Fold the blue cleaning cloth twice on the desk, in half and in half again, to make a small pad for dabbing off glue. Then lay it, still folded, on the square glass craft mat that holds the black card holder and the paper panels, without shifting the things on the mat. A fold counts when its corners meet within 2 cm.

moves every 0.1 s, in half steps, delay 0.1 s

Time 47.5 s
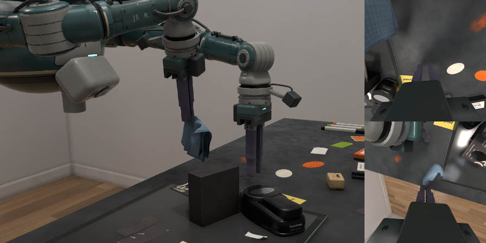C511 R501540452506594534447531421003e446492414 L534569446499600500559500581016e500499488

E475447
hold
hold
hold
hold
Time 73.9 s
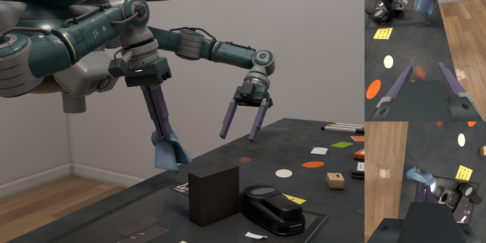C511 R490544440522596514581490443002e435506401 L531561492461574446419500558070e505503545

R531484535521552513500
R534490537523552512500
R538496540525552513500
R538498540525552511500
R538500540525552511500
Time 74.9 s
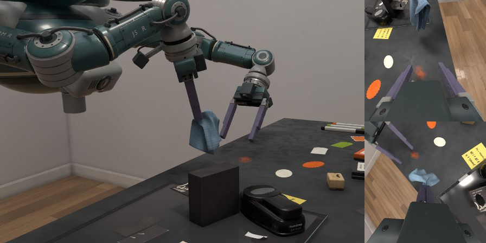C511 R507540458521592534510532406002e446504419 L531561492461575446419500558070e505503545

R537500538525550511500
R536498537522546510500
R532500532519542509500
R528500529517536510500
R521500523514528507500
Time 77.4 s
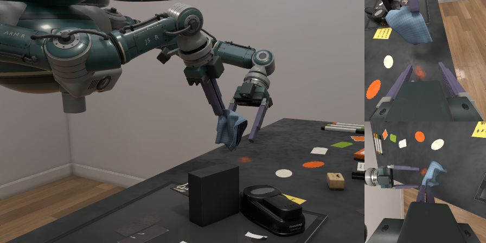C511 R520540472532584544451554432002e450504429 L531561492461575446419500558070e505503545

R499498498503514507500 L504486498496502502470
R498498496508528514500 L509474496494504505500
R498496495512540521500 L513464494490504507500
R498496495513546525500 L511464495491504509500
R496496495515550528500 L512462497491506509500
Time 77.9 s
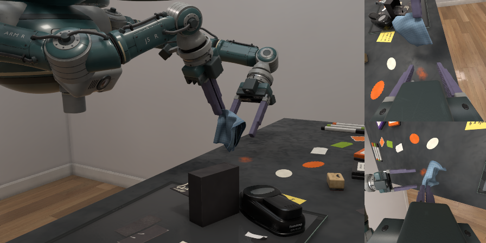C511 R520540471532584543440553440002e450504429 L532558491459572444420500560062e506502542

R495496494515552528500 L514460496491506509500
R497496493515552528500 L513462494490506507500
R497494493514550527500 L506472495494504505500e513488422
R498496496509536520500e502490499 Le507492442
hold
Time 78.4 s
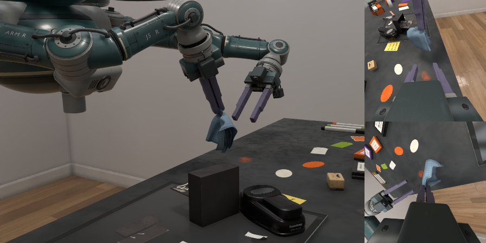C511 R519539470530587540409539483002e450503430 L536548490452564440423500563040e510500527

R500500500501504502500 L501500502500500500500
hold
L500500500
hold
hold
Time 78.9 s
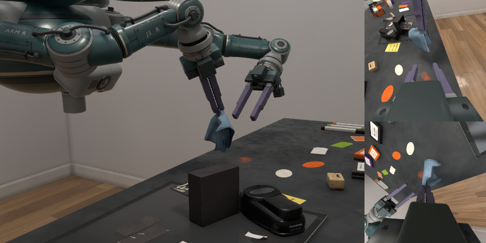C511 R519538469529587539407535491002e450502430 L535547490451564440423500563040e510500524

hold
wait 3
L502506499500494500492e496508545
L497504497500490500500e488508586
L487496495500484500500e474504614
L481490491500478500500e468500606
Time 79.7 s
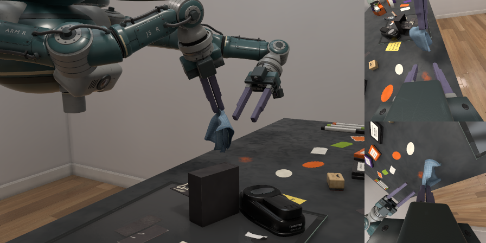C511 R519538469529587539407535490002e450502430 L535548490453564439421500561040e509501531

L476490486500470500500
L475492487500466500500
L474492485498464501500
L474492485498464501500
L474492485500464500500
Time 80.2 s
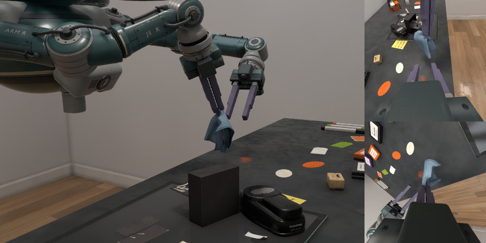C511 R519538470529587539407535490002e450502430 L530546487469564430409500541032e500499555

L474492485500466500500
L477498482498472501500
L480510474498480501500
L486518469498488501500
L492522468500494500500
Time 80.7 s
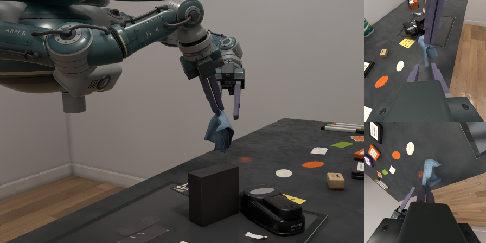C511 R519538470529587539407535490002e450502430 L524546482488564424401500516032e492493565

L497518477
L499510487
hold
hold
L500500500500500500468
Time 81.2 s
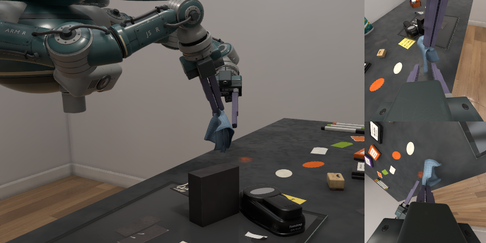C511 R519538470529587539407535490002e450502430 L523549477490564424401500513032e494495563

hold
hold
hold
hold
hold
hold
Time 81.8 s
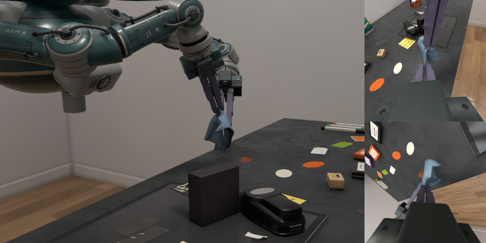C511 R519538470529587539407535490002e450502430 L523549477490564424401500513003e494495563

hold
hold
hold
R500500500500500500520
hold
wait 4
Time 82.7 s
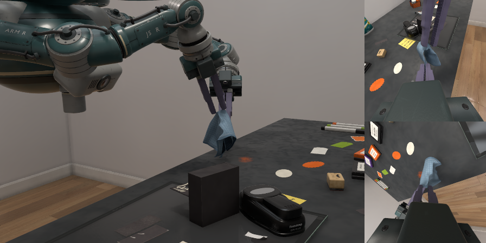C511 R519538470529587539407535490018e450502430 L523549477490564424401500513002e494495563

hold
hold
R491494491500500500514
R477480473503502501500
R471474465505504502500
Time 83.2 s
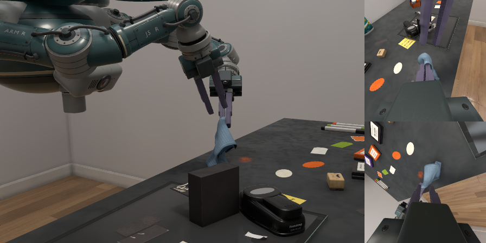C511 R518537469529587539407536490022e450502429 L523549477490564424401500513002e494495563

R480484476
hold
R497500497503502501500 L501500502502502499500
R481504482515514504500 L501492502507506497500
R463510462531528510500 L501484502514510496500
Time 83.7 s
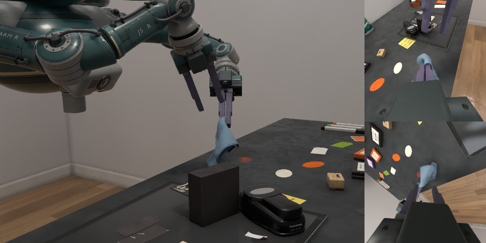C511 R514535464529586541407535493036e448504424 L523549478490564424401500514002e494495563

R450518452541538513500 L501476502521514493500
R448524453545540513500 L502472505526518490500
R453534464545538513500 L503468507530522489500e522512471
R459542472543538514500 L503464507532524488500e529512461
R467548480541536514500 L502460505534524487500e533504452
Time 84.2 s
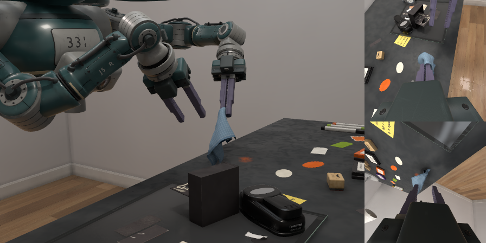C511 R503540454538572559408521534036e434522412 L523543479485579441404503529002e497496559

R471546484538532512500 L502456505534524487500
R477540488532528508500 L501456506534524487500
R481528491523522507500e450530500 L501456506532522488500
R489516494513512505500 L501462506530520489500
L500466504526518490500
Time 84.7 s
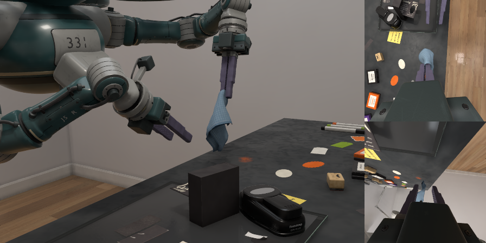C511 R496550451548558566419501558036e417536412 L524532480486594468412503547002e505494546

L499474503521514493500
L499480503515510493500
L499488503507506497500
hold
L500500500
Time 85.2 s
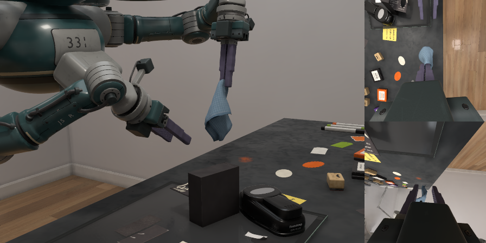C511 R496550450548558566419500559036e416537411 L524527481489598482417500555002e509491538

hold
hold
hold
hold
hold
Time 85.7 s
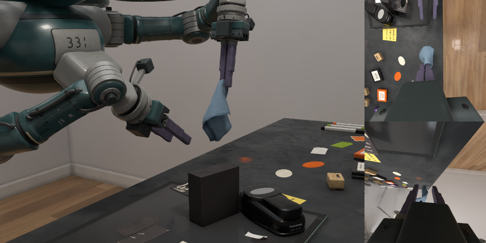C511 R496550450548558566419500559036e416537411 L524527481488598482417500555002e509491537

hold
hold
hold
hold
hold
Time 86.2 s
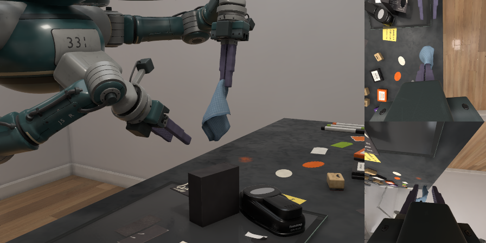C511 R496550450548558566419500559036e416537411 L524527481488598482417500555002e509491538

hold
hold
hold
hold
hold
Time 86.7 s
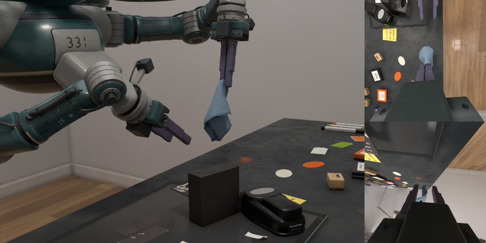C511 R496550450548558566419500559036e416537411 L524527481488598482417500555002e509491538

hold
hold
hold
hold
hold
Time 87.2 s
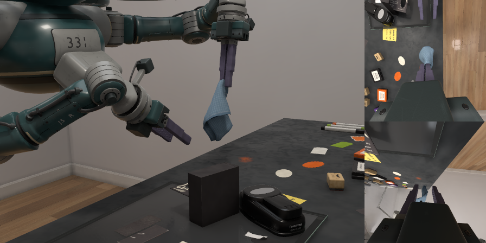C511 R496550450548558566419500559036e416537411 L524527481488598482417500555002e509491538

hold
hold
hold
hold
hold
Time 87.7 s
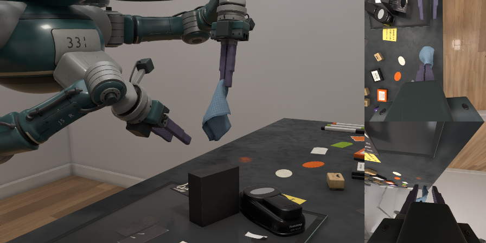C511 R496550450548558566419500559036e416537411 L524527481488598482417500555002e509491538

hold
hold
hold
hold
hold
hold
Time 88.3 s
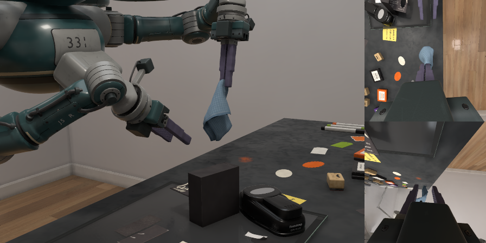C511 R496550450548558566419500559036e416537411 L524527481488598482417500555002e509491538

hold
R507500506502502499500 L511502504504508498500
R515500513502504499500 L521504508505516498500
R521500517501506497500e507502510 L532504512508524494500e503484488
R521500517501508497500e507504515 L538506516508528492500e501478488
R520502515501508497500 L543506518509532490500e501482488
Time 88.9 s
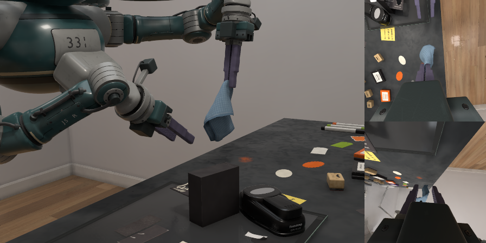C511 R499550452550557566420500560036e417537413 L527527482488598487422500563002e509490535

R519502518502508499500 L543508518510532489500e504484481
R522502519502508499500 L539504513515524485500
R524500520502508499500 L531504510519514478500
R527500521503510497500 L521504508521508473500
R527500521503510497500 L514502507524504470500
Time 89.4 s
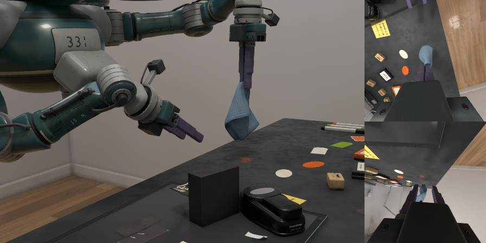C511 R504551457555555563425500566036e419538417 L537529486498600499438499578002e510486531

R525502522503510497500 L513500505523502468500e502506486
R525502522502510499500 L512502503524500470500e502504484
R524500520501510497500 L512502503522500471500e502500484
R524500520501508497500 L513502505524500470500e501490482
R522502519501508497500 L513502505524500470500e501488478
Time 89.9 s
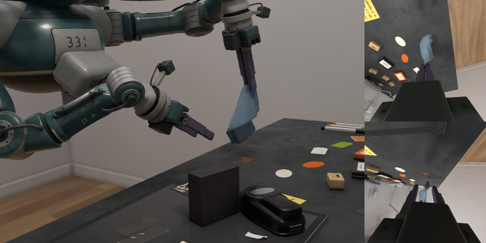C511 R510551462561553559430500572036e422539422 L540529487524595519439500579002e510486528

R522502519502508499500 L511502506524500470500e501490473
R518500516502508499500 L511500504522500471500e500492476
R517500514502506499500 L511502504521500473500e500496476
R514500511501506497500 L511502504520500476500
R514500511501506497500 L509502505517500479500
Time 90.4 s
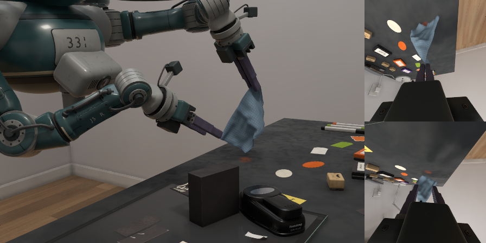C511 R515551466565551556435500576036e424539426 L543530489546581536439500579002e511484522

R514502511502506499500 L506502504511500486500
R514500511502504499500
Le499492498
hold
R500500500
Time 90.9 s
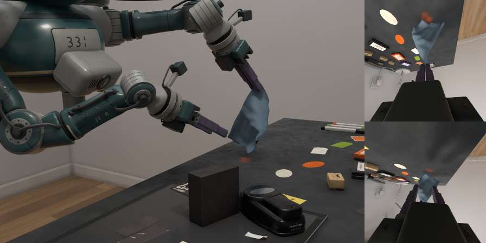C511 R518551469568550554438500578036e425539429 L544530489554573543438500579002e511484519

hold
hold
hold
hold
hold
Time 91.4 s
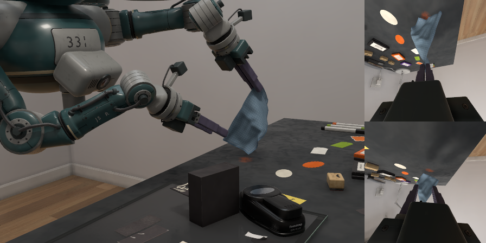C511 R518551469568550554438500578036e425539429 L544530489554573542438500579002e510483519

hold
hold
hold
hold
hold
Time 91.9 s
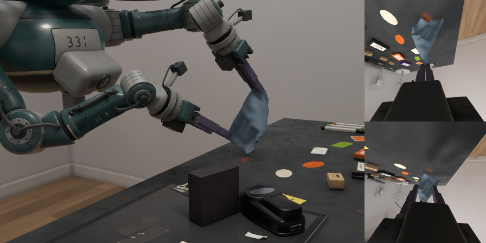C511 R518551469568550554438500578036e425539429 L544530489554573542438500579002e510483519

hold
hold
hold
hold
hold
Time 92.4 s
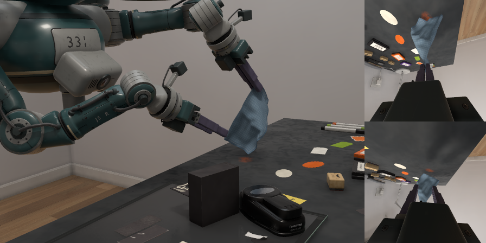C511 R518551469568550554438500578036e425539429 L544530489554573542438500579002e510483519

hold
hold
hold
hold
hold
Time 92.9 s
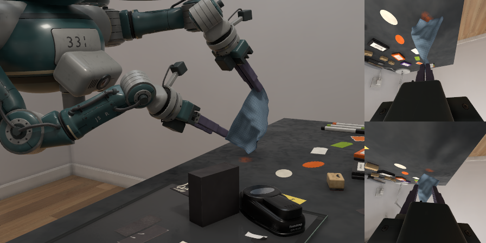C511 R518551469568550554438500578036e425539429 L544530489554573542438500579002e510483519

hold
hold
hold
hold
hold
hold
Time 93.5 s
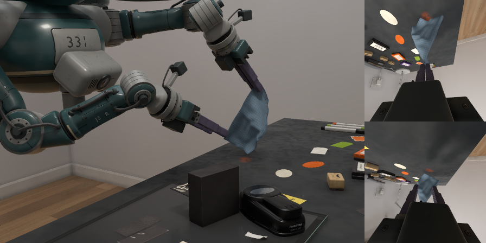C511 R518551469568550554438500578036e425539429 L544530489554573542438500579002e510483519

hold
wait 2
R505500491500506500510 L508500488503500497500
R510500483500512500500 L517498475504500494500
R514500476500516500500 L525498463504500494500
R515500474500516500500 L528498455504502494500
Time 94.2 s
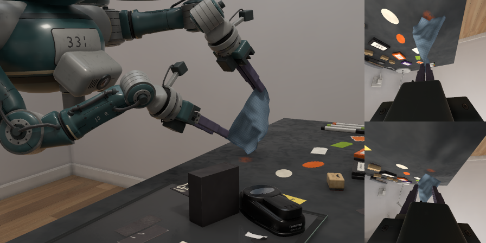C511 R519551467570550551441500581036e425539430 L546530487555571544438499579002e510484516

R516498473500518500500 L529496448507502490500
R517498469500520500500 L524496441508502488500
R516498471500520500500 L517496440511502484500
R514500472500518500500 L512496442511502484500e470506423
R514500476500516500500e502504519 L506494449511502484500e467502431
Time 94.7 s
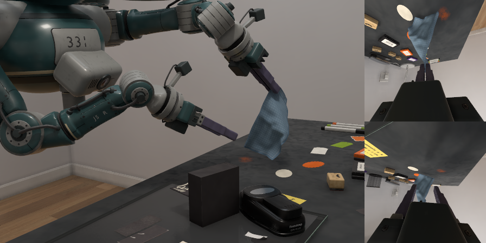C511 R523551461576550541452500588046e425539431 L552529476559565547438499579002e507485500

R513500479500514500500e502504523 L503494457509500485500e467502440
R512500482500512500500 L502496466506500489500
R509500485498510501500 L501498473505500491500
R506500489498508501500 L502498484
R503500497500504500500
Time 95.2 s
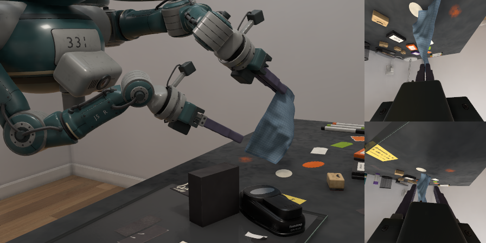C511 R526551456581550532463500593046e425540435 L553528465566554552438500578002e499486486

L500500500500502500500
L500500500
hold
hold
hold
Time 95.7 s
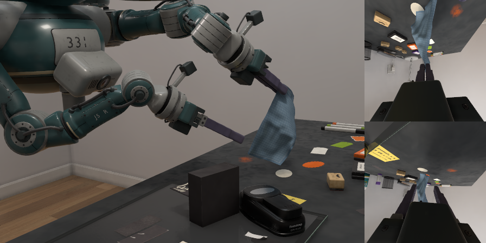C511 R526551455581550530466500594046e425540435 L553528464567553552439500579002e499487485

hold
hold
hold
hold
hold
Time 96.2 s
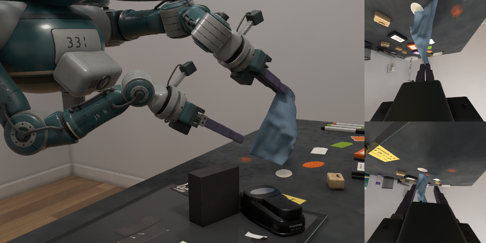C511 R526551455581550530466500594046e425540435 L553528464567553552439500579002e499487485

hold
hold
hold
hold
hold
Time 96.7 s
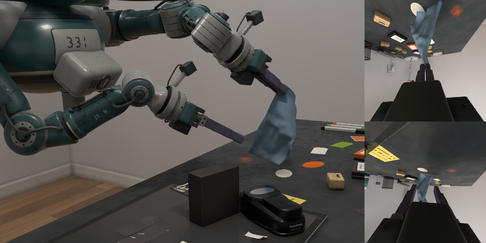C511 R526551455581550530466500594046e425540435 L553528464567553552439500579002e499487485

hold
hold
hold
hold
hold
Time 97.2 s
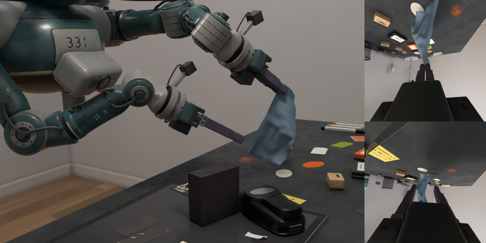C511 R526551455581550530466500594046e425540435 L553528464567553552439500579002e499487485

hold
hold
hold
Re500496480
R500500500500500500488e501494467
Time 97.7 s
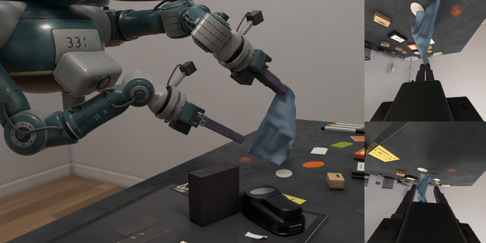C511 R526551455581550530466500594046e425540435 L553528464567553552439500579002e499487485

R507508506499500503500
R519520522
R531532536498500505500
R540540541
R543538533497500503500
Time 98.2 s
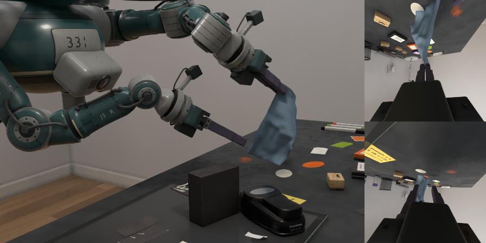C511 R529553458581551530466500594034e428538434 L553528464567553552439500579002e499487485

R539530524e535470509
R526518510e524476496
R512508501
L500500500
R500500500500500500466
